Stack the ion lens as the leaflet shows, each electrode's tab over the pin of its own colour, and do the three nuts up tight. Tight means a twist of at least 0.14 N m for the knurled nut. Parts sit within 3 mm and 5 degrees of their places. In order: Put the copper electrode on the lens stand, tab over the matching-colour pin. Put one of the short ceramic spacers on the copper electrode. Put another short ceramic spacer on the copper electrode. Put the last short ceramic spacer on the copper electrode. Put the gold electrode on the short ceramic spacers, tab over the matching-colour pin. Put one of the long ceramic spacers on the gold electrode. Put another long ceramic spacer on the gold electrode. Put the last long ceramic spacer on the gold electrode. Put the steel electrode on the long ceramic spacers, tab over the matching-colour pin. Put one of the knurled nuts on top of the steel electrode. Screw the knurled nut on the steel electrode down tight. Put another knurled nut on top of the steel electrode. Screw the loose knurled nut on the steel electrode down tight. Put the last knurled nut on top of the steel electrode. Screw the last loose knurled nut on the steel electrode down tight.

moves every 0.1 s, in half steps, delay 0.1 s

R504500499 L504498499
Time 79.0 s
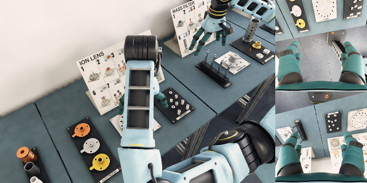C551 R569636417499600500409499459112t519434631i519566631m481566631r481434631e637614409 L502631338501600499591499541112t519566631i519434631m481434631r481566631e505611270

B500503501
B501510504
B503519508
R495498495 B504529511
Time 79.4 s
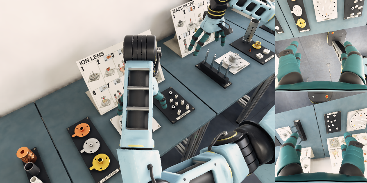C551 R567636416499600500409499459112t519434631i519566631m481566631r481434631e635614409 L500630337501600499591500542112t519566631i519434631m481434631r481566631e503611269

B505538514
B505545517
B506550520
B506554521
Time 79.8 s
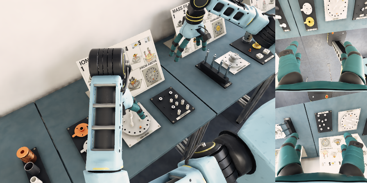C551 R544636408499600500411499455112t519434631i519566631m481566631r481434631e616614404 L482631326501600499589500546112t519566631i519434631m481434631r481566631e490611259

B506556522
B506557522
B506555521
B506551520
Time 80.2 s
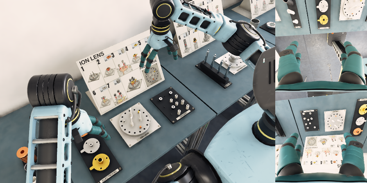C551 R515636394499600500414499449112t519434631i519566631m481566631r481434631e587614396 L458631308501600499585499552112t519566631i519434631m481434631r481566631e471611243

B505546518
B505540516
B504532512
L506498501 B503523509
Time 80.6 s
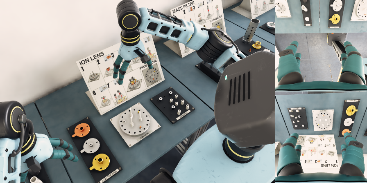C551 R494636383499600500417499445112t519434631i519566631m481566631r481434631e563614388 L441631294501600499583499556112t519566631i519434631m481434631r481566631e456611228

B502514505
hold
hold
hold
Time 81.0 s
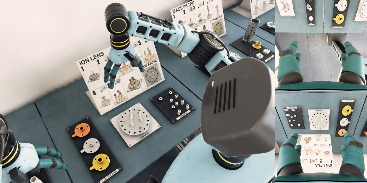C551 R486636379499600500418499443112t519434631i519566631m481566631r481434631e556614385 L435631289501600499582499557112t519566631i519434631m481434631r481566631e451611223

hold
hold
hold
L500502500502498500500
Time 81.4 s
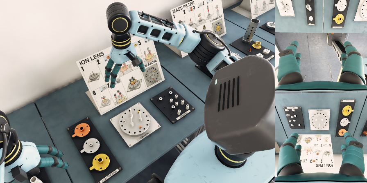C551 R487636379499600500418499443112t519434631i519566631m481566631r481434631e555614384 L435631289501600499582499557112t519566631i519434631m481434631r481566631e451612223

L494508508505492495500
L479524515512484489500
L459546526518474481500e470558511
L443570543522466474500e458582523
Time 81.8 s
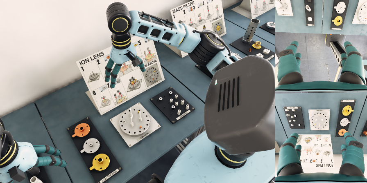C551 R487636379499600500418499443112t519434631i519566631m481566631r481434631e555614384 L433633291505600503578494562112t519566631i519434631m481434631r481566631e450613223

L434594566522458466500e450594539
L437618596519454460500e445606561
L450640625511454460500e441614587
L472656655501458463500e445604612
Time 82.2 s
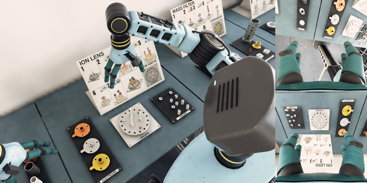C551 R487636379499600500418499443112t519434631i519566631m481566631r481434631e555614384 L422649303523596518559471576112t519566631i519434631m481434631r481566631e442628229

L497662682491462471500e453590637
L523660696482470484500e462566657
L546648697475476498500e475542669
L558632688472482513500e490518671
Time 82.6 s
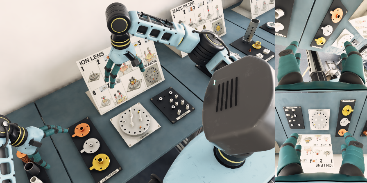C551 R487636379499600500418499443112t519434631i519566631m481566631r481434631e556614385 L421675331536592519536468588112t519566631i519434631m481434631r481566631e434644250

L559610667472486528500e504496666
L552586644475488539500e516482649
L539562618480492546500e523474628
L525540593488494544500e525472603
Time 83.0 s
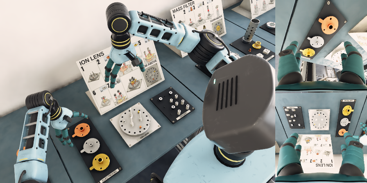C551 R487636379499600500418499443112t519434631i519566631m481566631r481434631e555614385 L430694358523597505532488594112t519566631i519434631m481434631r481566631e433645277

L512524567493496539500e523474577
L507512544496498528500e517476553
Le511490528
L502500510
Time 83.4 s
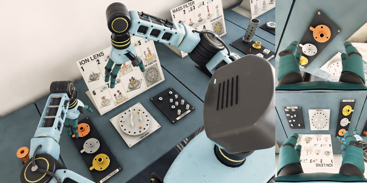C551 R487636379499600500418499443112t519434631i519566631m481566631r481434631e555614384 L431698369504600500532499595112t519566631i519434631m481434631r481566631e437641291

L502498501501500504500
R504500499
L502498500
hold
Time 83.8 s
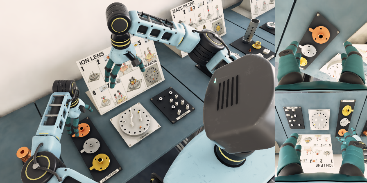C551 R487636379499600500418499443112t519434631i519566631m481566631r481434631e555614385 L431698369501600500532500595112t519566631i519434631m481434631r481566631e437641293

hold
R499504504503496503500
R490512511508490508500
R478522520516480517500
R466532529525466525500e513528518
R452538539537452534500e518538524
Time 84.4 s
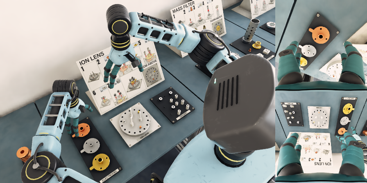C551 R486637380497600502419499441112t519434631i519566631m481566631r481434631e556614385 L431698370501600500532500595112t519566631i519434631m481434631r481566631e437641293

R438540542549436541500e526548531
R428536540563422546500e531554534 L504498499
R420526528578404551500e540562538
R419508505595390553500e551570539
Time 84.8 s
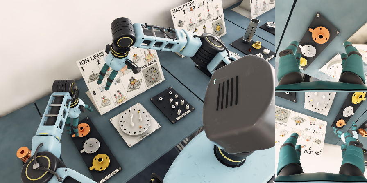C551 R475644388471593522444502417112t519434631i519566631m481566631r481434631e559621390 L431698370501600500532500595112t519566631i519434631m481434631r481566631e437641293

R423484473611380559500e559576539
R434450450620386569500e564576536 Le502502508
R449410444609408584500e569566530 Le502502508
R468374454586428598500e570552526
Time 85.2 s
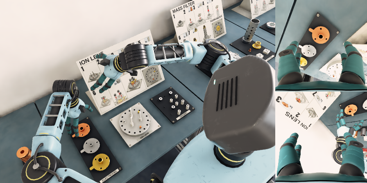C551 R460643388427559534494544411112t519434631i519566631m481566631r481434631e567632396 L431698370501600500532500595112t519566631i519434631m481434631r481566631e437641293

R490360459560438603500e569536522
R515374453546434594500e571526520
R542414434545424573500e570520516
R562472415550414545500e571518513
